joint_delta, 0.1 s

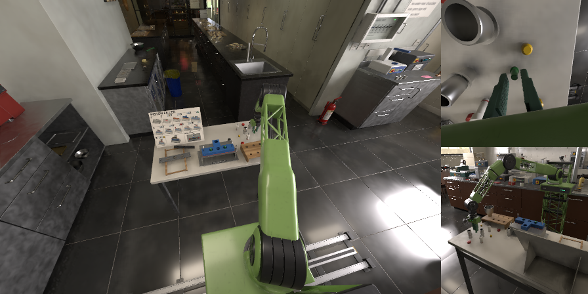R joints 20 73 63 0 44 -22, 1023 -354 20, 0 0 -100, 3 -100 0, 24. Torso joints 816. Base. Camera 19 179 938, 68 -13 -72, -19 -98 0

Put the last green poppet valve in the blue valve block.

R500503498500499500500 B500500500
